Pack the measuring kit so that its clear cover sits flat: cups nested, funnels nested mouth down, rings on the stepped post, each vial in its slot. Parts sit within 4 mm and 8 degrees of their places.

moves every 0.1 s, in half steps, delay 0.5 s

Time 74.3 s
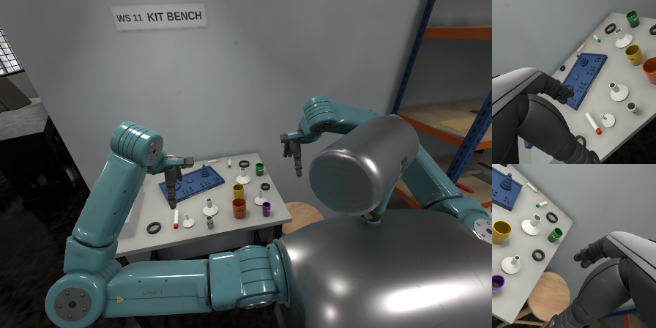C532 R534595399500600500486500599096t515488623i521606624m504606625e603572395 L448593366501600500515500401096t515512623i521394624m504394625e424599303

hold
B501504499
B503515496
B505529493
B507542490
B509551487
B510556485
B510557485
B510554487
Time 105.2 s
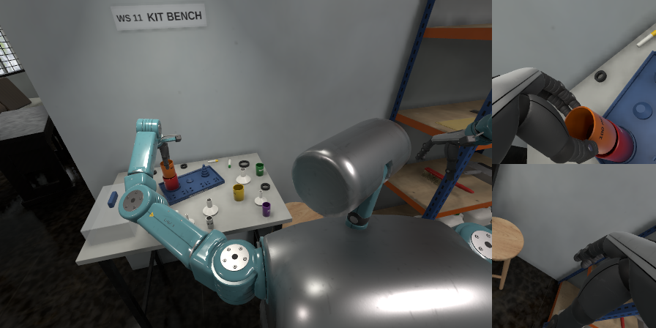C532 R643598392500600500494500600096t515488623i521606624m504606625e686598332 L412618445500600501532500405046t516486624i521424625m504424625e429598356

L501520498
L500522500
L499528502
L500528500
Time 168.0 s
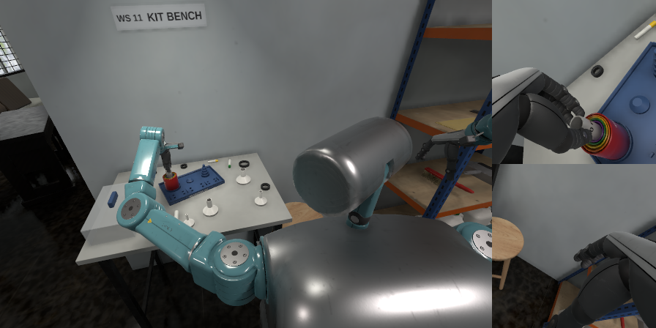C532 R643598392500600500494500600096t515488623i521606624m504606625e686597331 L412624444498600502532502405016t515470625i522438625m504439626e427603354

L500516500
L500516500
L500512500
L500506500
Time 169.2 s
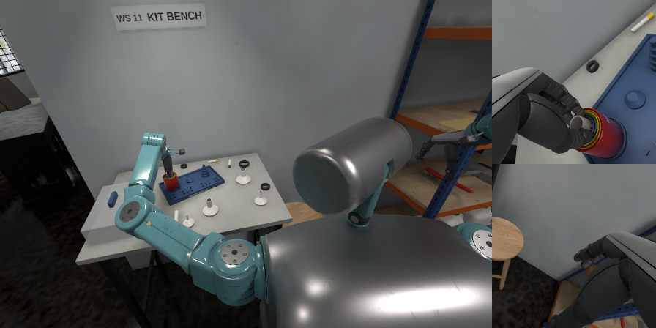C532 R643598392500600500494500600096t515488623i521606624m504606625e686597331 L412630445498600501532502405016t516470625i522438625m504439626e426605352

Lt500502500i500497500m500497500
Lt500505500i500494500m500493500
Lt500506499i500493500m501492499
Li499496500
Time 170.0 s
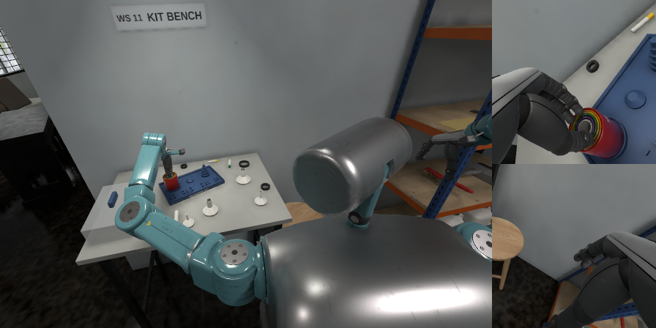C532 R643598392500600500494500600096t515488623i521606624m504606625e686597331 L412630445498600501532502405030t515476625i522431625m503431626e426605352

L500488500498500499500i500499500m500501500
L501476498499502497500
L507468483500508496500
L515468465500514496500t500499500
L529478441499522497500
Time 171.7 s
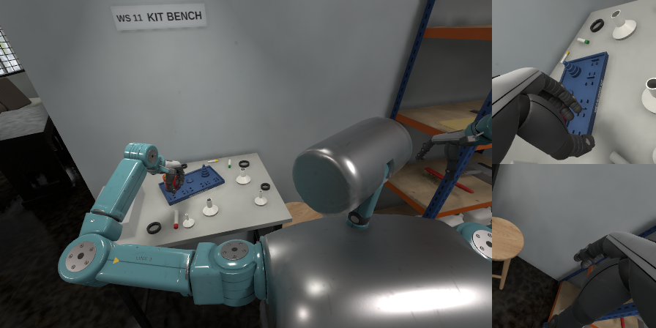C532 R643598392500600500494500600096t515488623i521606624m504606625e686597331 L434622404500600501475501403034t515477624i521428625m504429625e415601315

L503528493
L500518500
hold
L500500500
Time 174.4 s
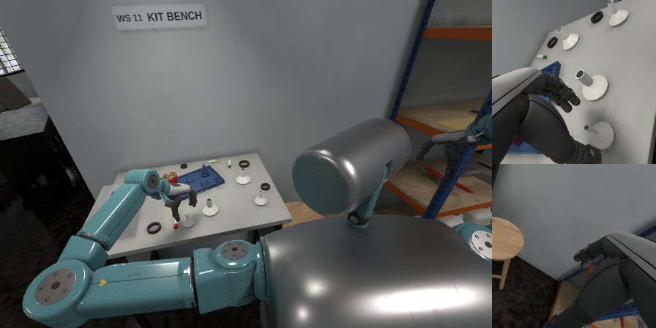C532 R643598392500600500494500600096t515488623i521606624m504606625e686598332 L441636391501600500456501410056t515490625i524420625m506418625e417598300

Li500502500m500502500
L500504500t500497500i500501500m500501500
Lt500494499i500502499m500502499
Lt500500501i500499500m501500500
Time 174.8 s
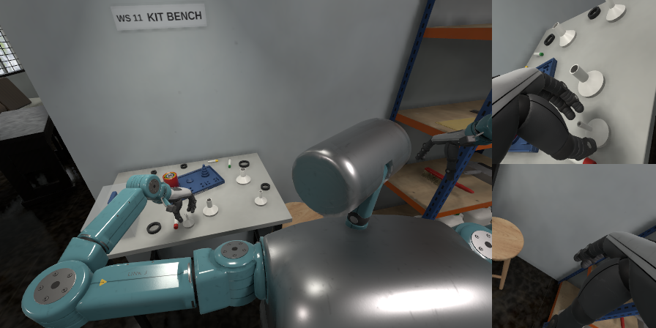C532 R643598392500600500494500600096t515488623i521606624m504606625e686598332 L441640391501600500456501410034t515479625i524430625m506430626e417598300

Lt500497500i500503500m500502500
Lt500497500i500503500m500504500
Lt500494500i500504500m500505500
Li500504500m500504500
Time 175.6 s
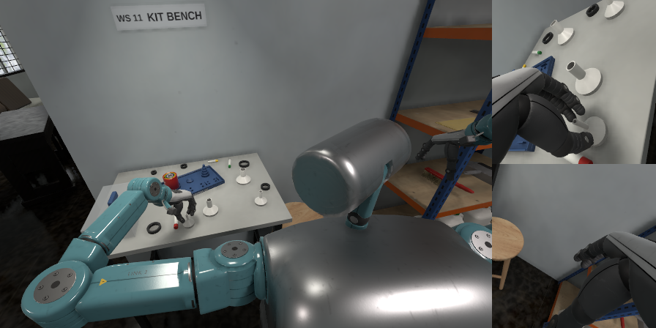C532 R643598392500600500494500600096t515488623i521606624m504606625e686598332 L441642391501600500456501410022t515472624i524436625m506435625e417598300

Lt500495500i500505500m500505500
Lt500495500i500505500m500505500
Lt500495500i500505500m500505500
Lt500495500i500505500m500505500
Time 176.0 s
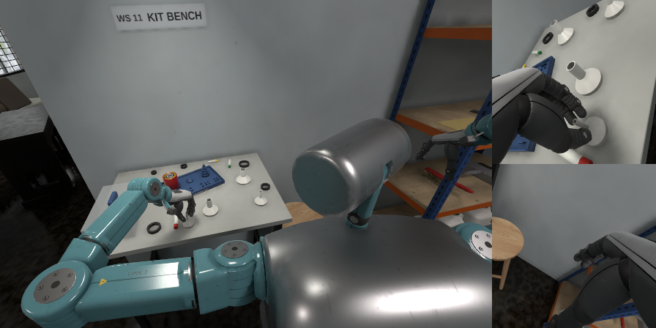C532 R643598392500600500494500600096t515488623i521606624m504606625e686598332 L441642391501600500456501410012t515467624i524441625m506440625e417598300

Lt500498499i499501499m500501499
Lt500495498i499501499m500501499
hold
Lt500493498i499504499m500503499
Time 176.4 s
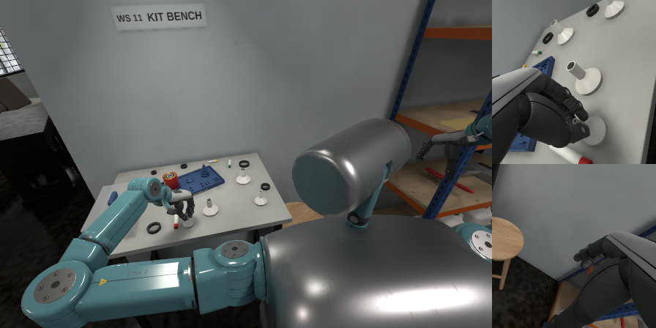C532 R643598392500600500494500600096t515488623i521606624m504606625e686598332 L441642391501600500456501410001t515462625i524446626m506446625e417598300

hold
Lt500495499
hold
L500498500
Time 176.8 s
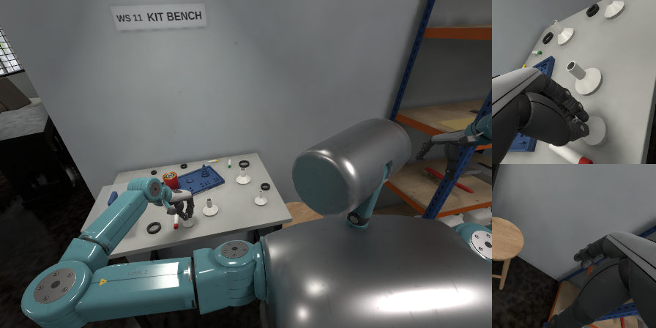C532 R643598392500600500494500600096t515488623i521606624m504606625e686598332 L441642391501600500456501410000t515461624i524446625m507446625e417598300

L500490500
L500478500
L499464502
L500454506500498500500
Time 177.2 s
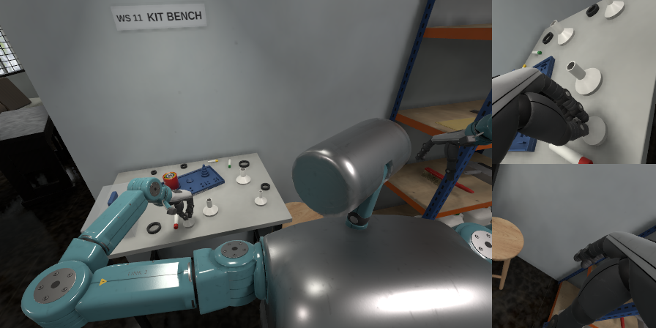C532 R643598392500600500494500600096t515488623i521606624m504606625e686598332 L441642391501600500456501410000t515461625i524447625m507447625e417598300

L496456526500490500500
L490468550498482499500
L485484574498474499500
L482496586500466500500
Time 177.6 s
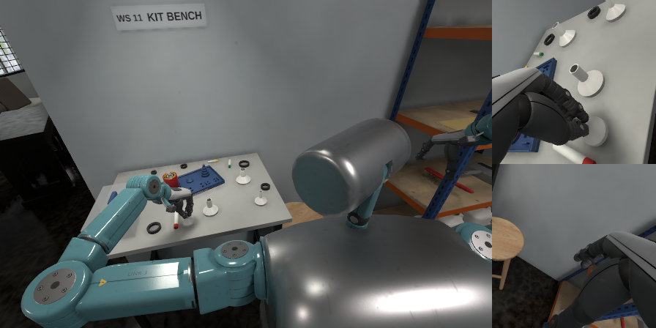C532 R643598392500600500494500600096t515488623i521606624m504606625e686598332 L441637391501600501456501410000t515461625i524447625m507447625e417598300

L481502592502464501500
L481502592502464501500e509516584
L483502593500464500500
L484502591502464501500
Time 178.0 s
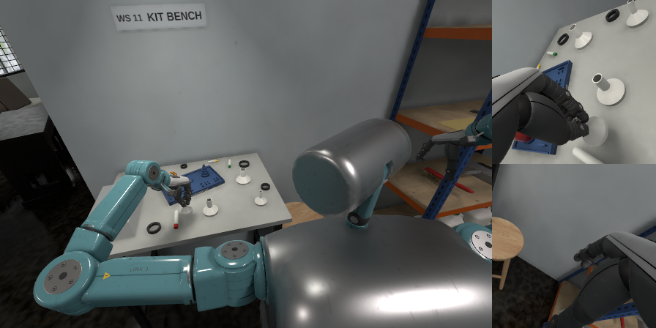C532 R643598392500600500494500600096t515488623i521606624m504606625e686598332 L439630401501600500467500405000t515461625i524448625m507447625e415601311

L485506593502462501500
L483502593502462501500e531502587
L484500591501464503500
L483498588501466503500
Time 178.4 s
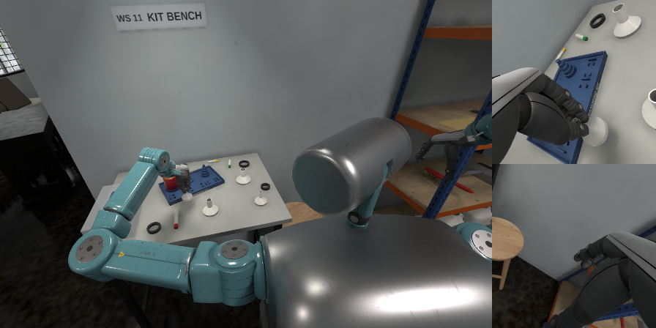C532 R643598391500600500494500600096t515488623i521606624m504606625e686597331 L435630420502600500493500400000t515461625i524448625m507447625e417605329

L485504578502470501500
L488508564504474502500
L492518544503482503500t501494498i500502499m499503499
L495528528501490503500
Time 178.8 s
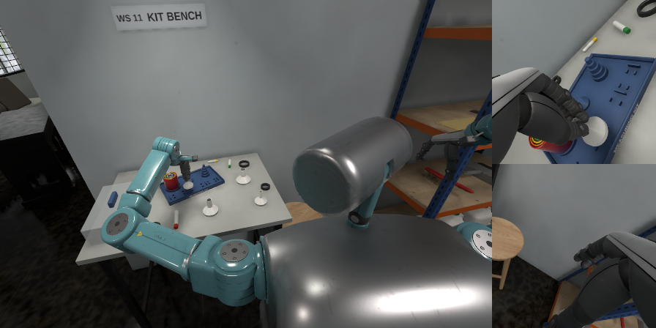C532 R643598392500600500494500600096t515488623i521606624m504606625e686597331 L432631440502600500520500402000t515460625i524448625m507447625e424606348

L495528513502494501500
L496522505
hold
L500504500
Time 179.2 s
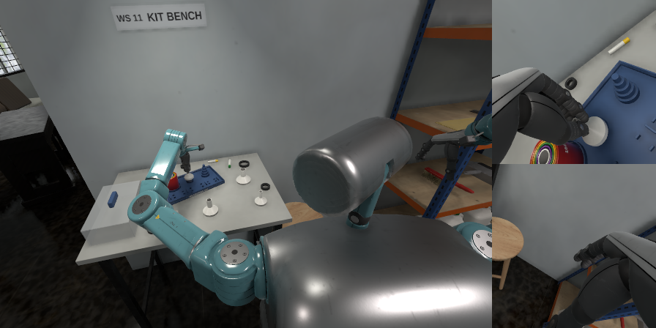C532 R643598392500600500494500600096t515488623i521606624m504606625e686597331 L430632453502600501538500407000t515460625i524448625m507447625e432606361

hold
hold
L500500500500500504500
L501502498503500508500
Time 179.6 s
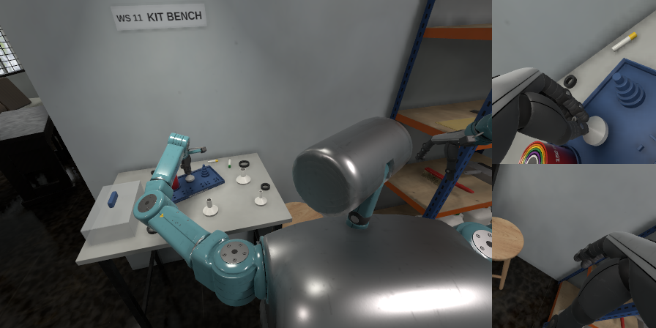C532 R643598392500600500494500600096t515488623i521606624m504606625e686597331 L429637455502600502540501409000t516459624i524448625m506447625e433608361

L499504497505500509500
L499504497506500507500
hold
hold
hold
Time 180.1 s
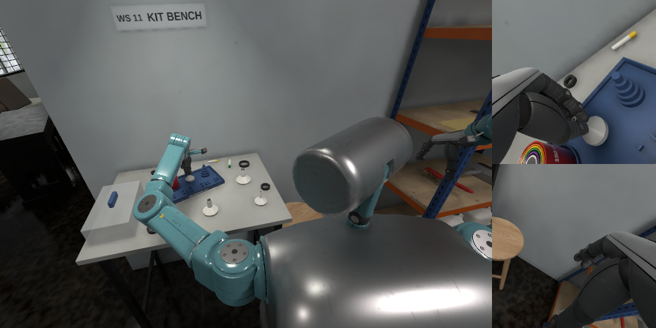C532 R643598392500600500494500600096t515488623i521606624m504606625e686597331 L429637455499600503540503409000t516459624i524448625m506447625e433608361

L500502500
hold
L500504500
L500506500
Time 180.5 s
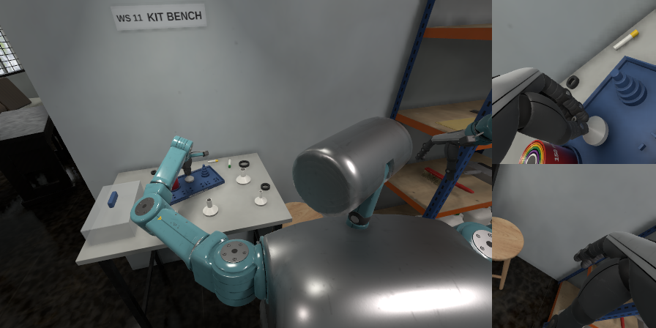C532 R643598392500600500494500600096t515488623i521606624m504606625e686597331 L429638455496600506540507409000t516459624i524448625m506447625e432609359

L500506500
L500506500
hold
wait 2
Lt500498499i499501500m500500499
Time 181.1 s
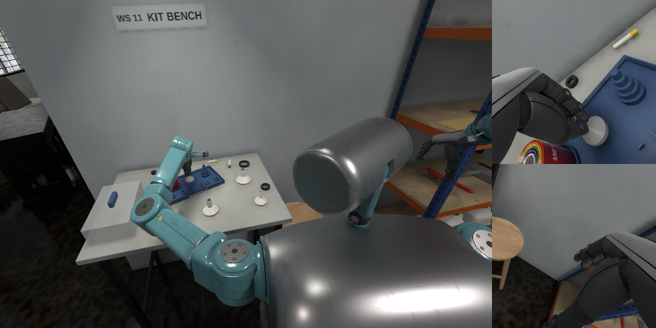C532 R643598392500600500494500600096t515488623i521606624m504606625e686597331 L429639455496600506540507409000t516459624i524448625m506447625e432609359

Lt499506500i500493501m501493500
Lt499515500i501486500m501485500
Lt499517500i500485500m500485500
Li500487499m500488500
Lt500506500i499494500m500495500
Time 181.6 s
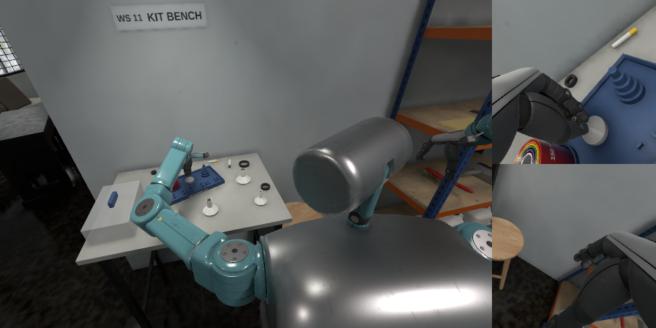C532 R643598392500600500494500600096t515488623i521606624m504606625e686597331 L429639455496600506540507409000t516459624i524448625m506447625e432610359

hold
hold
hold
hold
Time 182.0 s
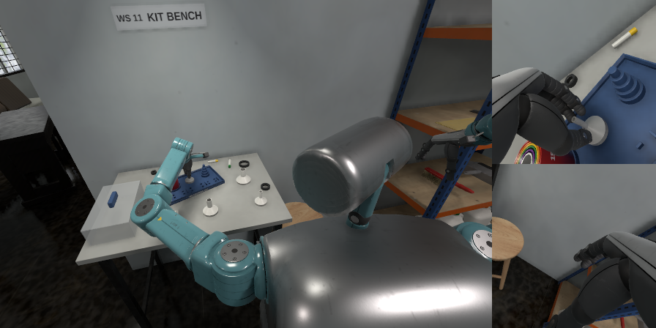C532 R643598392500600500494500600096t515488623i521606624m504606625e686597331 L429639455496600506540507409028t515475624i524432625m506431625e432610359

L500488500
L500476500498500499500
L502462501495500496500e506474511
L504452500493502495500t500502500i500498500m500498500
L515448495495508496500
L531452487495514496500
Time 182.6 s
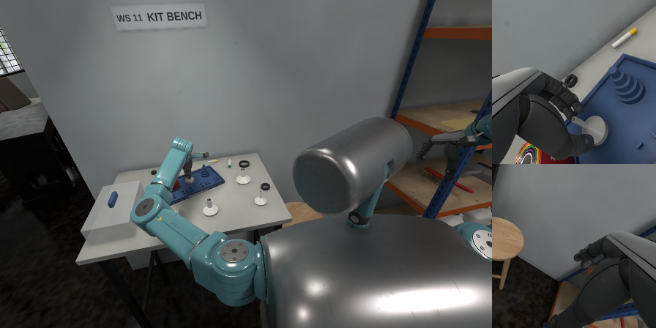C532 R643598392500600500494500600096t515488623i521606624m504606625e686597331 L429639455496600506540507409032t515477624i524430625m507430625e432609359

L551468476497524497500
L566486467498534499500
L574496462498538499500
L579500461498538499500
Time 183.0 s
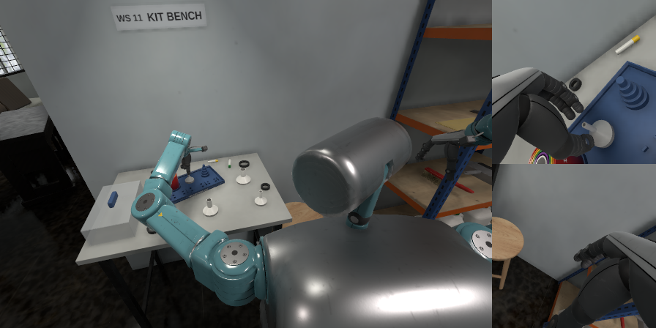C532 R643598392500600500494500600096t515488623i521606624m504606625e686598331 L430631455499600502539503408033t515477624i524429625m507429625e433604362

L583502463500538500500
L584504464500538500500
L585502462499538497500e495502491
L583502461499538497500
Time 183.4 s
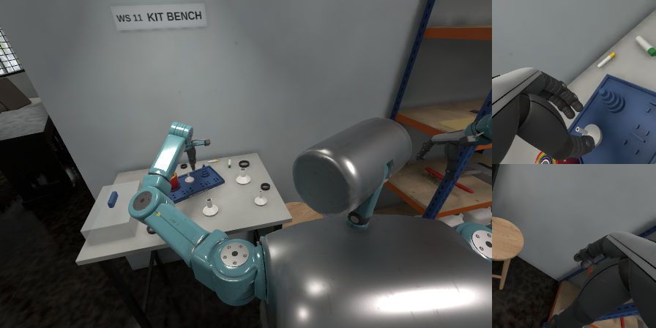C532 R643598392500600500494500600096t515488623i521606624m504606625e686598331 L441625449500600501520501402035t515478624i524428625m507428625e430604358

L581500460498538499500
L581500462498538499500
L583500463498538499500
L582500465498538499500
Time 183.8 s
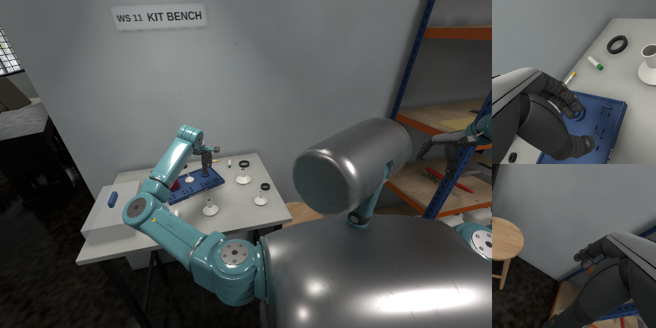C532 R643598392500600500494500600096t515488623i521606624m504606625e686597331 L459625441500600501493501400036t515479624i524428625m507428625e429606356

L579502466500538500500
L577502465500538500500e513500516
L578500463499538497500
L578500463499536497500
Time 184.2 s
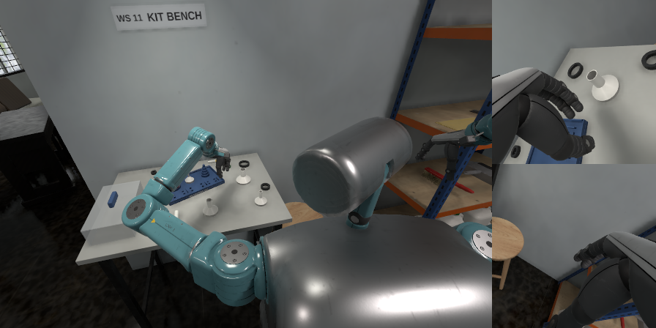C532 R643598392500600500494500600096t515488623i521606624m504606625e686597331 L476625433500600501465501406036t515479624i524428625m507428625e429607357

L572508467498534499500
L561518473500528500500
L540530482500518500500
L521538491500510500500
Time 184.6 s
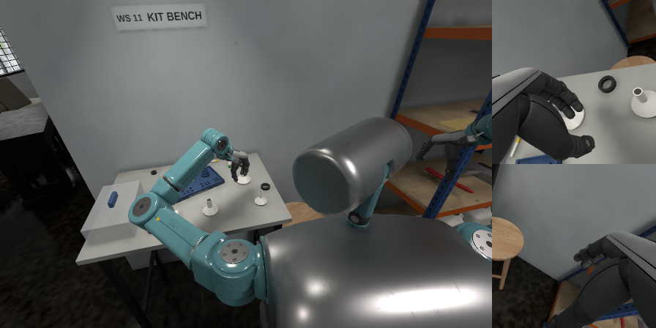C532 R643598392500600500494500600096t515488623i521606624m504606625e686597331 L493625425500600500440500420036t515479624i524428625m507428625e432607360

L508536497
L500526500
L498514499
hold
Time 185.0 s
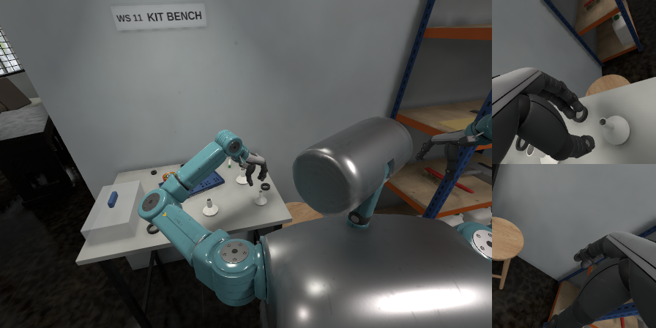C532 R643598392500600500494500600096t515488623i521606624m504606625e686597331 L508628419500600500424500435036t515479624i524428625m507428625e436610365

hold
hold
L499508502
L499516502
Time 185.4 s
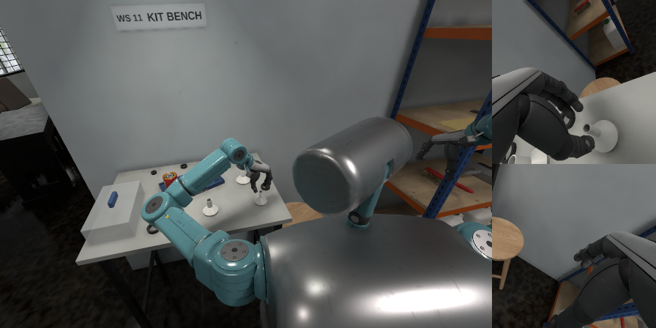C532 R643598392500600500494500600096t515488623i521606624m504606625e686597331 L509634418500600500422500437036t515479624i524428625m507428625e436613364

L499522502
L499522502
L499520502
L502516501e496500498
L502508501
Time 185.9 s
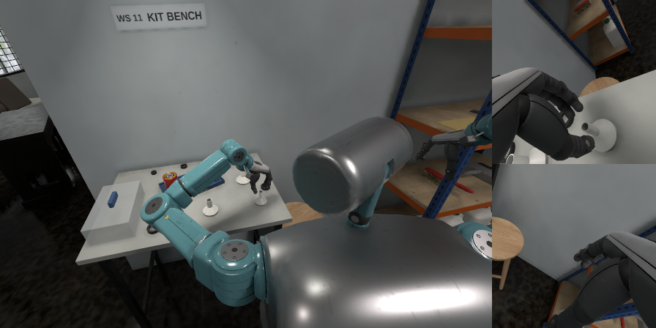C532 R643598392500600500494500600096t515488623i521606624m504606625e686597331 L509635418500600500422500437036t515479624i524428625m507428625e436613364

L500502500
hold
L500500500t500495500i500505500m500504500
hold
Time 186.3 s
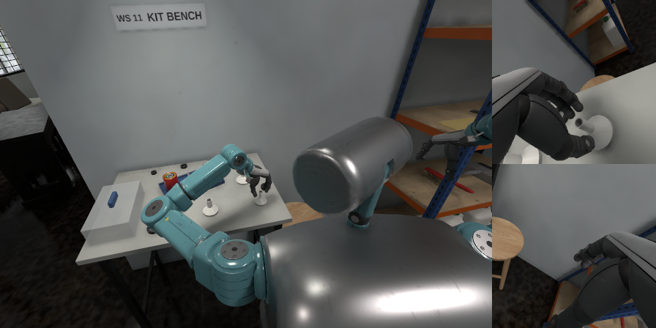C532 R643598392500600500494500600096t515488623i521606624m504606625e686597331 L509640418500600500422500437036t515479624i524428625m507428625e435615363

Li500505500m500504500
Lt500496500i500505500m500504500
Li500505500m500504500
Lt500497500i500505500m500504500
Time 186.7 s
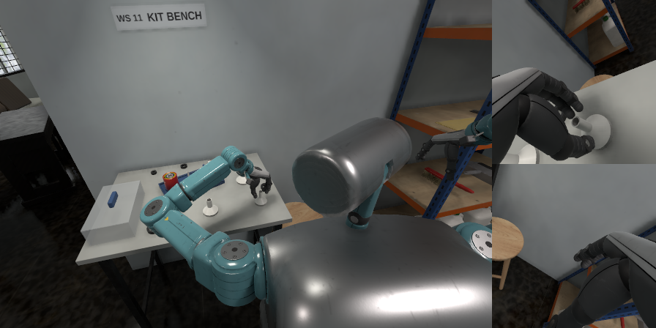C532 R643598391500600500494500600096t515488623i521606624m504606625e686598331 L509641418500600500422500437035t515478624i524428625m507428625e435615363

Lt500497500i500505500m500504500
Lt500496500i500505500m500504500
Li500505500m500504500
Lt500496500i500506500m500505500
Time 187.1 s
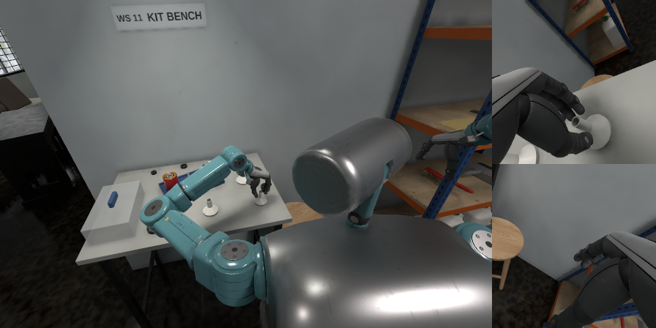C532 R643598392500600500494500600096t515488623i521606624m504606625e686598331 L509641418500600500422500437023t515473624i524435625m507433625e435615363

Lt500496500i500506500m500505500
Lt500498500m500505500
Lt500501500i500500499m500505500
Lt500499500i500501499m499500500
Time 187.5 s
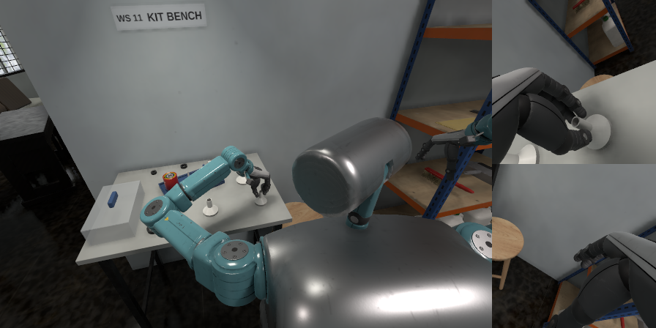C532 R643598392500600500494500600096t515488623i521606624m504606625e686598331 L509641418500600500422500437014t515469624i524441626m507438625e435615363

Lt501493498i499504498m500500499
Li499505499
Lm500501499
L500494500m500502499
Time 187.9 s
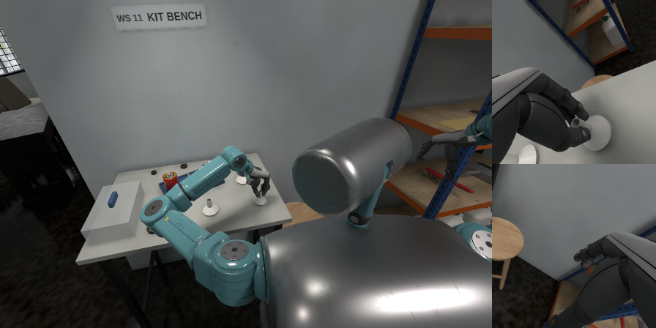C532 R643598392500600500494500600096t515488623i521606624m504606625e686598331 L509641418500600500422500437008t515468625i524445626m507444625e435615363

L500486500t501495499
L500472500
L500458500
L500450500
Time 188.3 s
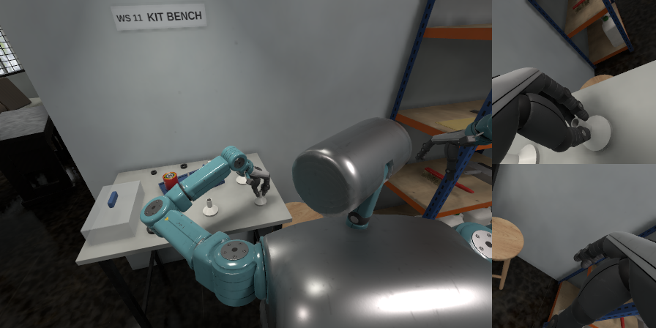C532 R643598392500600500494500600096t515488623i521606624m504606625e686598331 L509641418500600500422500437007t515466624i524446626m506444625e435615363

L497444501
L490444504500494500500t501494499
L474448511500488500500
L455460520500480500500t501494498
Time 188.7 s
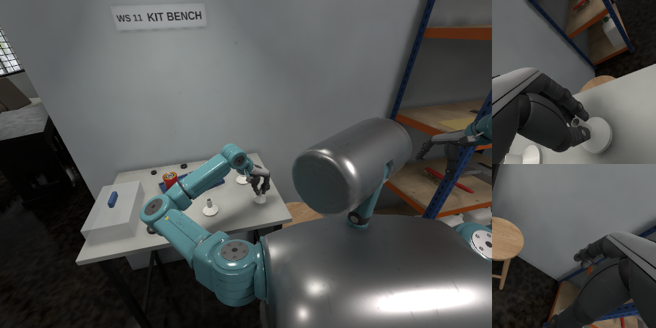C532 R643598392500600500494500600096t515488623i521606624m504606625e686598331 L509636418500600500422500437006t515467624i524446626m507444625e436612364

L438478530500470500500m500502499
L426492538500464500500t501494498i499505498
L422498541500464500500
L421498539500464500500
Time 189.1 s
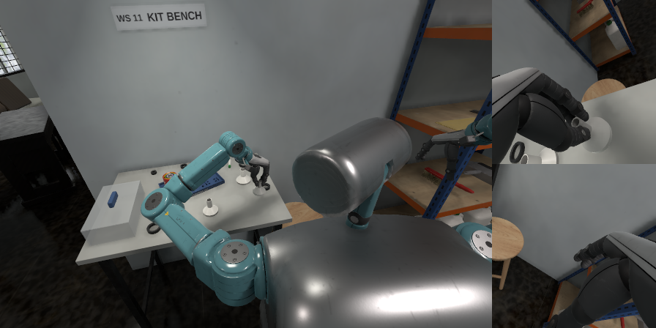C532 R643598392500600500494500600096t515488623i521606624m504606625e686598331 L508625419500600500424500435006t515466625i524446626m507444625e436607365

L423500535500464500500t501493498e484490480
L423500535500462500500
L423500535502462501500m500503499
L425502536502464501500
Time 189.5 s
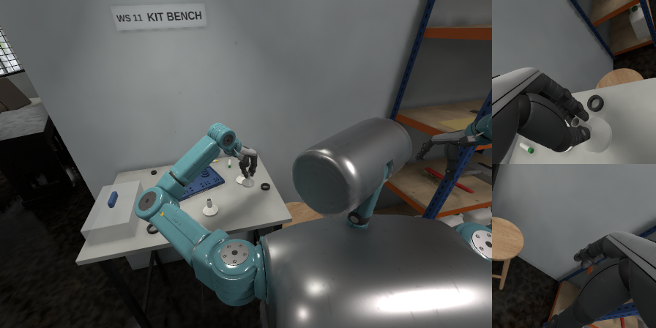C532 R643598392500600500494500600096t515488623i521606624m504606625e686598331 L494620426501600500440500420006t515466624i524446626m507444625e433605361

L425500536499464502500
L425498536499464502500
L425498536502464501500
L422500537502464501500
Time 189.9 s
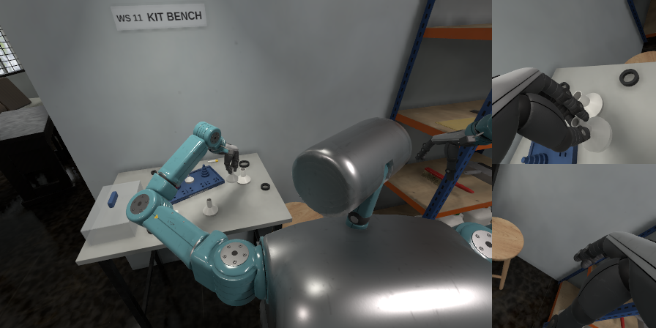C532 R643598392500600500494500600096t515488623i521606624m504606625e686598331 L477620434501600500464500407006t515466624i525446626m507444625e430604358

L422500537502464501500
L422500537501464503500
L422498537499464502500e515484517
L425498534500464500500
